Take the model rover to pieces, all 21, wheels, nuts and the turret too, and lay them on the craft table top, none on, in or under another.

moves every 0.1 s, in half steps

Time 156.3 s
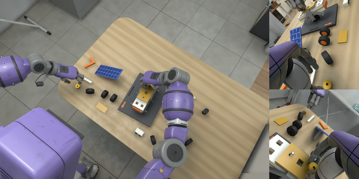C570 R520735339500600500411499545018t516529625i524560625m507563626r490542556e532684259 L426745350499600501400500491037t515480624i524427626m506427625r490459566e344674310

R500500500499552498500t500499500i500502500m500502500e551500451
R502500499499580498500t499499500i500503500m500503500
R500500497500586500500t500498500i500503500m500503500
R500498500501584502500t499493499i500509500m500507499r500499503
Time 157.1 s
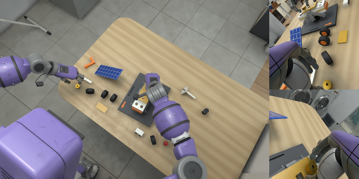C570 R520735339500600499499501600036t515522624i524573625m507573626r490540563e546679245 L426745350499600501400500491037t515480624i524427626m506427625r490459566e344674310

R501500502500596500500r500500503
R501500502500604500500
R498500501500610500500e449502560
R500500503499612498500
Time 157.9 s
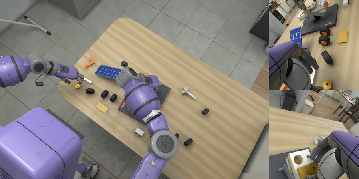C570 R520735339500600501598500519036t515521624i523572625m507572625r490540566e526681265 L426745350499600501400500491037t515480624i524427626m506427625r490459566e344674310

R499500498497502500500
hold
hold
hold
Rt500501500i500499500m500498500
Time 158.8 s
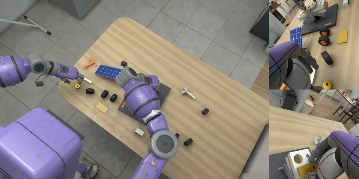C570 R520735339500600500598500521020t515528624i524563626m507564626r490540566e526680265 L426745350499600501400500491037t515480624i524427626m506427625r490459566e344674310

R502500499500490500500t500501500m500498499
R500502500501452502500t500506498i499498499m499496498r500500499
R501502502501412502500t501512496i499495498m499493497r500500497e568492444
R502502499500394500500t500514496i499495498m499493497
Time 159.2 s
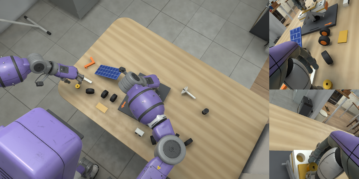C570 R520735339499600500586500552017t516529624i523560625m506562626r490540565e533680259 L426745350500600501400500491037t515480624i524427626m506427625r490459566e344674310

R502500499500388500500t500515496i499493498m500492497r500500497e566492431
R502500499501388502500r500500497
R502502499501394502500t499514496e539494448
R502502499501404502500r500500497e522488469
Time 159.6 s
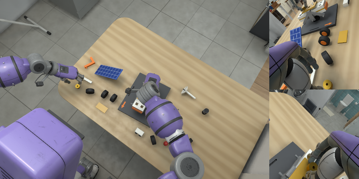C570 R519735339500600499521501598016t516530624i523560625m506561625r490540561e545678246 L426745350500600501400500491037t515480624i524427626m506427625r490459566e344674310

R503502500501414502500
R503502500501420502500r500501497
R503502500500420500500
R503500500500420500500
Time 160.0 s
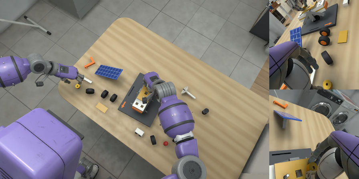C570 R520735339500600499468501595016t516530624i523560625m506561625r490541558e545680246 L426745350499600501400500491037t515480624i524427626m506427625r490459566e344674310

R503500500501420502500t498514496r500501499
R501502502501416502500
R501502502500414500500t498513496i499495498m500493497r500501499
R498500501500440500500t499506499i500498500m500497499
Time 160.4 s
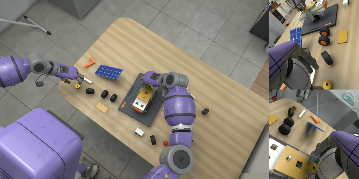C570 R520735339500600500415500553016t516530624i523560625m506561626r490542556e535684257 L426745350499600502400500491037t515480624i524427626m506427625r490459566e344674310

Rt501500500i500501500m500501500r500499501
R500500500498522501500t500499500i500501500r500499501
R502502499497564500500t500499500i500502500m500502500
R502502499499584498500t500498500i500502500m500502500e564494431
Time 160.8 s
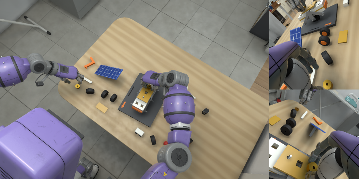C570 R520735339500600499422501562020t516528625i524562625m507564626r490541557e538684254 L426745350500600501400500491037t515480624i524427626m506427625r490459566e344674310

R499500498502586499500t500496500i500504500m500503500
R499500498501580502500t499493500i500510500m500509499r500499504
R497500500501578502500t499495500i500510500m500508499r500499506
R498500501501578502500i500506500m500505500r500499506
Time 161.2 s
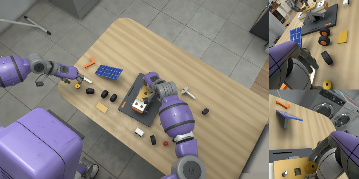C570 R520735339500600499472501596034t516522625i524571626m507572625r490540561e546680245 L426745350500600501400500491037t515480624i524427626m506427625r490459566e344674310

R498498501501580502500i500501500r500500505
R498500501500588500500m500499500
R498500501500596500500
R501500502500604500500r500500501
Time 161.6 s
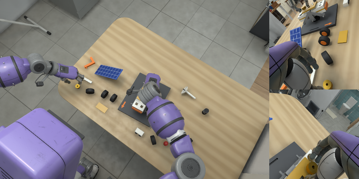C570 R520735339499600499535501594036t516521625i524572626m507572625r490540565e544678248 L426745350499600501400500491037t515480624i524427626m506427625r490459566e344674310

R501500502500608500500
R498500501499614498500e431504573
R498500501499612498500
R497500500499592498500t499506500i500495500m500495500
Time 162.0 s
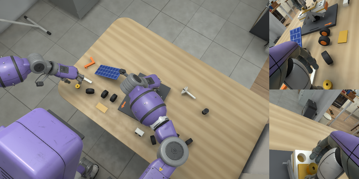C570 R520735339499600501592500540036t516521625i524572626m507572625r490540566e531679261 L426745350499600501400500491037t515480624i524427626m506427625r490459566e344674310

R498502497497548500500t499512500i500489500m500489500
Rt500513500i500487500m500488500
Rt500504499i500497499m500498499
R500500500499496498500t501508497i499499499m499498498r500500498
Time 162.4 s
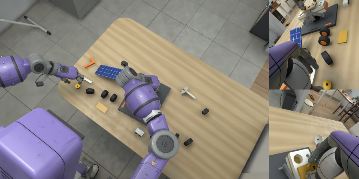C570 R520735339499600500598501520018t515529625i524561626m507563626r490540566e526681265 L426745350499600501400500491037t515480624i524427626m506427625r490459566e344674310

Rt501513495i499498498m499496497r500500497
R502500499500476500500t501509497i499498499m500496498
R503498500500434500500t500508498i500497499m500495498r500500497e551490461
R503498500500402500500i500496499r500500497
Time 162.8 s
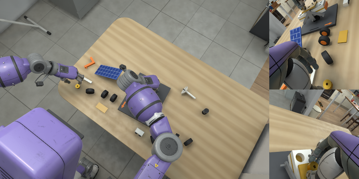C570 R520735339500600500591500541017t516531624i523562625m506564625r490540563e531680261 L426745350500600501400500491037t515480624i524427626m506427625r490459566e344674310

R502498499501390502500t499510497m500495498e572488429
R500498500501390502500t499512497i499496499m500494498r500500497
R500500500501388502500t499513496i499496499
R500500500501396502500r500501497e532490458
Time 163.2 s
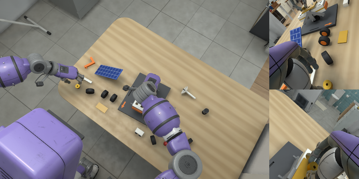C570 R520735339500600499542500591016t516531624i523561625m506563625r490540559e544679248 L426745350500600501400500491037t515480624i524427626m506427625r490459566e344674310

R503498500501406502500
R503498500501416502500r500501498
R503498500501420502500
R501498502501420502500
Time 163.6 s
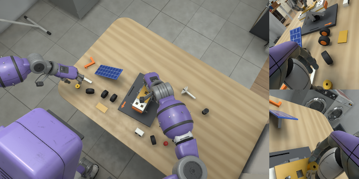C570 R520735339500600499470501595016t516531624i523562625m506564625r490541557e546679245 L426745350499600501400500491037t515480624i524427626m506427625r490459566e344674310

R501498502501418502500t498512497i499495499r500502499
R501498502501418502500
R500498503500416500500
R498500501500422500500t499508498i500497499m500496499
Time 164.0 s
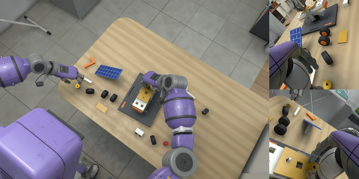C570 R520735339500600500426500567016t516532624i523562625m506564625r490543556e538684254 L426745350499600501400500491037t515480624i524427626m506427625r490459566e344674310

R498498501501454502500t500502499i500499499m500499499r500499500
R498498501501494502500t500499500i500501500m500501500
R501500502500540500500t500499500i500502500m500501500
R503500500499574498500t500499500i500502500m500502500e563498436
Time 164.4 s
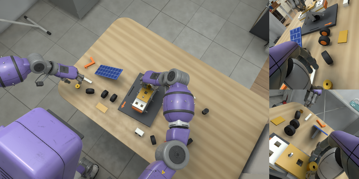C570 R520735339500600500413500549019t516530624i523563625m506565625r490542556e536684256 L426745350499600501400500491037t515480624i524427626m506427625r490459566e344674310

R499500498500586500500t500498500i500503500m500503500
R497500500501584502500t500494500i500506500m500506500r500499502
R498500501501580502500t499493500i500508500m500506500r500499505
R498500501501580502500i500506500m500504500r500498508
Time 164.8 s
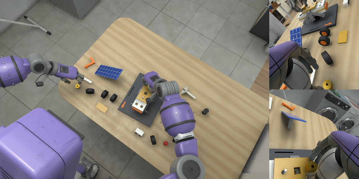C570 R520735339501600500464501593030t516525624i524569625m506571625r490541558e545680245 L426745350500600501400500491037t515480624i524427626m506427625r490459566e344674310

R499500498501578502500i500502500m500501500r500499506
R499500498500580500500r500499505
R498500501500590500500
R500498503500598500500r500500502
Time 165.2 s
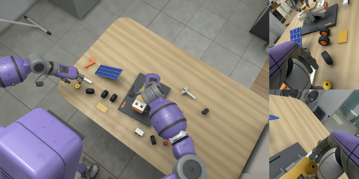C570 R520735339500600499515501599035t515522624i524572625m506572625r490540565e545677246 L426745350499600501400500491037t515480624i524427626m506427625r490459566e344674310

R501500502500608500500
R501500502500610500500e443506565
R498500501499610498500
R498500501499608498500
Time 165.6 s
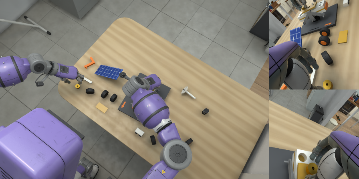C570 R520735339499600501586500550035t515522624i524572625m506572625r490540566e534679259 L426745350499600502400500491037t515480624i524427626m506427625r490459566e344674310

R498502497497576500500
R498502497497534500500e472498520
hold
hold
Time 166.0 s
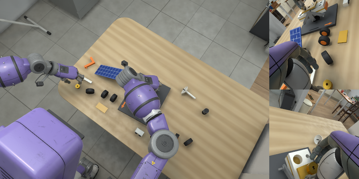C570 R520735339500600501598500518035t515522624i524572625m506572625r490540566e526680265 L426745350499600501400500491037t515480624i524427626m506427625r490459566e344674310

Rt500502500m500499500
R500502500500496500500t500507500i500494500m500493500
Rt500512500i500489500m500488500
R500500500t500511500i500489500m500488500
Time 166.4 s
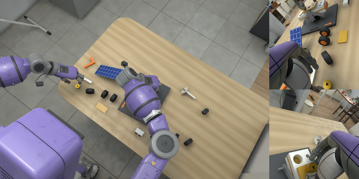C570 R520735339500600500598500520023t515528625i524566625m506566625r490540566e526680265 L426745350499600501400500491037t515480624i524427626m506427625r490459566e344674310

R500500500498498501500t500501499i500502500m500501499
R500500500500488500500t500505497i500503499m500501498r500500499
R500500500500452500500t501510496i499501499m499498497r500500497
R502500499500412500500
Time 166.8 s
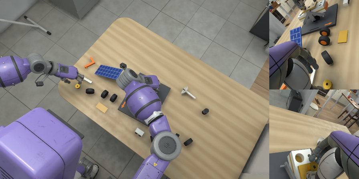C570 R519735339500600500594500535019t516531623i523565624m506565624r490540565e530680262 L426745350500600501400500491037t515480624i524427626m506427625r490459566e344674310

R503498498500392500500t500506499r500500497e574488431
R502498499500390500500t499506499r500500497
R501498502501390502500t498508498i500498500m501496499e552492439
R501500502501394502500i500498499r500500497
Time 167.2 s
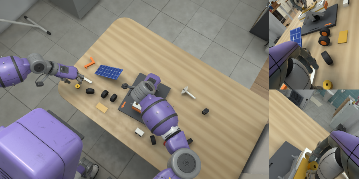C570 R520735339500600499540501591017t517532624i523564624m506564624r490540561e543678249 L426745350500600501400500491037t515480624i524427626m506427625r490459566e344674310

R503498500501402502500t498510497i500495499m500493498e524488468
R503498500501416502500t498510497r500501497
R503498500501420502500
R502498503501420502500r500501498
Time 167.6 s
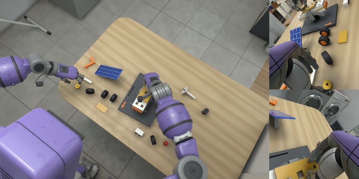C570 R520735339501600499476501597016t516532624i523563624m506564625r490541558e546678245 L426745350500600501400500491037t515480624i524427626m506427625r490459566e344674310

R502498503501418502500r500501499
R501498504501418502500
R500498503501416502500t498511497r499501499e449530556
R500498503501414502500t498510497i499497499m500494498
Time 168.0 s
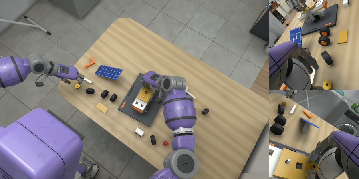C570 R520735339501600499430501572016t517532624i524563624m506564625r490542557e539684252 L426745350499600502400500491037t515480624i524427626m506427625r490459566e344674310

R498498501501440502500t499505499i500499500m500498499r500501500
Rt499500500i500501500m500501500r501499501
R498498501500522500500t500499500
R500500500499564498500t500499500i500502500m500502500
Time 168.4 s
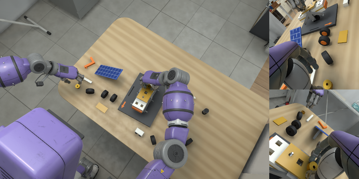C570 R520735339500600500414500550019t517530624i524564625m506565625r490542557e534685257 L426745350499600501400500491037t515480624i524427626m506427625r490459566e344674310

R500500500500584500500t500498500i500503500m500503500
R498500501501586502500t500496500i500504500m500504500
R498498501501582502500t499493500i500507500m500505500r500499504
R497498500501582502500i500505501r500499505
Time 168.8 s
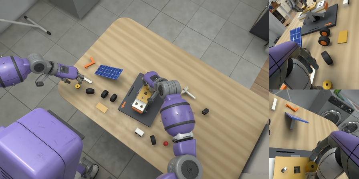C570 R520735339501600500459501591028t517526624i524568625m506569625r490541558e544684246 L426745350500600501400500491037t515480624i524427626m506427625r490459566e344674310

R499500498501586502500t499496500r500499506
R500500500501588502500r500500505
R500500500500594500500t499499500
R498500501500602500500
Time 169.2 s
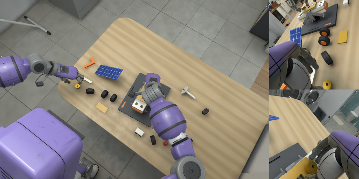C570 R520735339500600500523500597034t516522624i524572626m506571625r491540565e545682246 L426745350499600501400500491037t515480624i524427626m506427625r490459566e344674310

R501500502500608500500m500501501r500500501e456502556
R501500502500612500500
R500500500497612500500
R497502500497610500500t500501500i500498500m500498500e418506575
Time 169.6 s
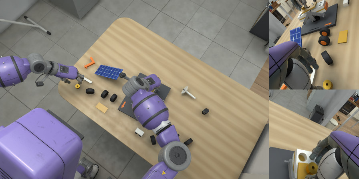C570 R520735339499600501581500559035t515522624i524572626m506572626r491540566e533684258 L426745350499600501400500491037t515480624i524427626m506427625r490459566e344674310

R497500500497574500500t500507500i500492500m500492500
R499500498496530498500t500511500i500487500m500487500
Rt500511500i500492500
R500502497500498500500t500501500i500494499
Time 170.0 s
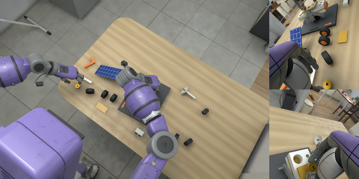C570 R520735339500600500598500520019t515529624i524562626m506563626r491540566e526684265 L426745350499600501400500491037t515480624i524427626m506427625r490459566e344674310

R500502500500496500500t500503499i500498499m500498498
R500502500500494500500t500509497i499496498m500496497r500500498
R500502500500462500500t501515495i499494498m500494496r500500497
R502500499500418500500t500514496
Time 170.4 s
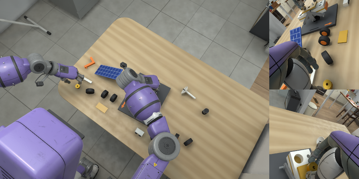C570 R520735339500600500595500532016t516530624i524560625m506562625r491540564e529684262 L426745350500600501400500491037t515480624i524427626m506427625r490459566e344674310

R502500499500394500500t500514496m500493497r500500497e573490434
R502500499500390500500i499494498r500500497
R502500499500388500500m500493498
R503500500501394502500r500500497e541492447
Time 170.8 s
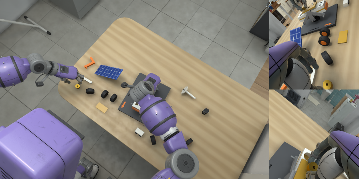C570 R519735339500600499544501590016t516530624i524560625m506562625r491540560e542683249 L426745350500600501400500491037t515480624i524427626m506427625r490459566e344674310

R503500500501400502500e527482466
R503500500501410502500r499501497
R503500500501416502500
R503500500501416502500
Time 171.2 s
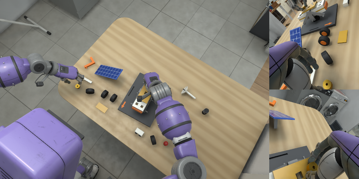C570 R520735339500600499477501597016t516530624i524560625m507562625r490541557e546681244 L426745350499600501400500491037t515480624i524427626m506427625r490459566e344674310

R503500500501418502500r500501499
R503500500500416500500
R501500502500414500500
R500500503501416502500t499512496r500501499
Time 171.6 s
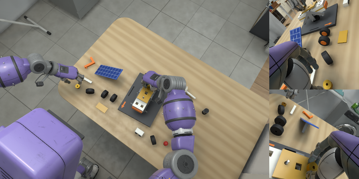C570 R520735339501600500425501566016t516530624i524560625m507562626r490542556e539685252 L426745350499600501400500491037t515480624i524427626m506427625r490459566e344674310

R498500501501440502500t500505499i499498500m500497499
Rt500499500i500501500m500501500r500499500
R503500500499522498500t500499500i500501500r500499501
R503500500499564498500t500499500i500502500m500502500e557502445
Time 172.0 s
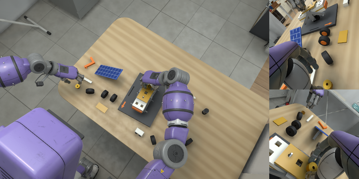C570 R520735339500600500411500546018t517528624i524561625m507563626r490542556e534685258 L426745350499600501400500491037t515480624i524427626m506427625r490459566e344674310

R502500499500586500500t500498500i500502500m500502500
R499500498501588502500t500496500i500504500m500503500
R497500500501582502500t499493500i500510499m500508499r500499504e534472461
R498498501501582502500t499496500i500510499r500499505e522474475
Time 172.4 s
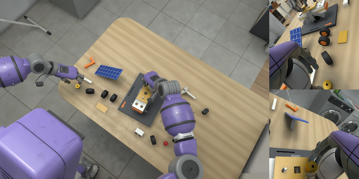C570 R520735339501600499453501588025t516525624i524565625m507566626r490542557e545682246 L426745350500600501400500491037t515480624i524427626m506427625r490459566e344674310

R499498498501582502500i500506500m500504500r500499506
R499502498501584502500t499499500i500501501r500499505
R498500501500592500500r500499504
R500498503500600500500
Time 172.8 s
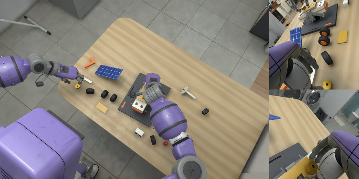C570 R520735339500600500512500599035t515522624i524573625m507572626r490540564e545680246 L426745350499600501400500491037t515480624i524427626m506427625r490459566e344674310

R500498503500608500500e458500554
R500500503500610500500r500500501
R501498502499614498500
R499502498497614500500e418508575
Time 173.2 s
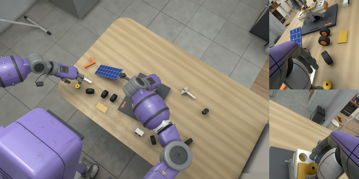C570 R520735339499600501579501561035t515522624i524572626m507572626r490540566e534681258 L426745350499600501400500491037t515480624i524427626m506427625r490459566e344674310

R498500497497580500500
R498500497498538497500
hold
hold
